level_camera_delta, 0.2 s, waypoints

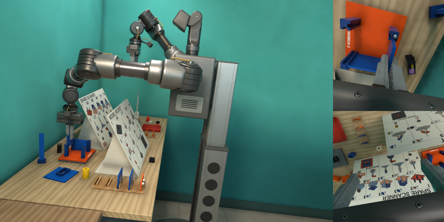R -172 103 1423, 0 100 0, -4 0 -100, 110. L -425 446 1165, 0 100 0, -100 0 4, 4. Base. Camera 546, 2 23 97, 99 -10 0

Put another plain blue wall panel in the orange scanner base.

R499500500 L499506500500500500496 B500500500
